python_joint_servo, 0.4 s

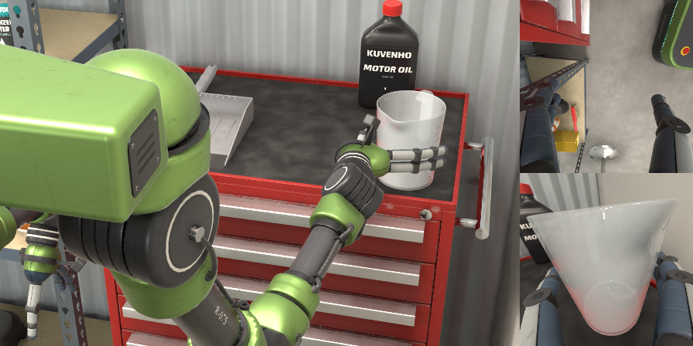R joints 15 23 86 47 -32 49, 806 -418 1032, 84 -53 -9, -54 -84 0, 126, tips 0 -75 146, 12 74 147, -12 74 147. L joints 0 39 37 0 -116 0, 600 221 694, 0 0 -100, -100 0 0, 126, tips 0 75 145, 12 -74 147, -12 -74 147. Torso joints 566. Camera -558 -512 1762, 83 22 -51, 25 -97 -1
right.servo_j([0.270, 0.398, 1.509, 0.824, -0.563, 0.862])
right.gripper.move(0.126)
right.move_thumb(0.000, -0.075, 0.146)
right.move_index(0.012, 0.074, 0.147)
right.move_middle(-0.012, 0.074, 0.147)
left.servo_j([0.000, 0.682, 0.640, 0.000, -2.019, 0.000])
left.gripper.move(0.126)
left.move_thumb(0.000, 0.075, 0.145)
left.move_index(0.012, -0.074, 0.147)
left.move_middle(-0.012, -0.074, 0.147)
torso.move(0.566)

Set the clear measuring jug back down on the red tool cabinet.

right.servo_j([0.227, 0.248, 1.768, 0.655, -0.618, 1.046])
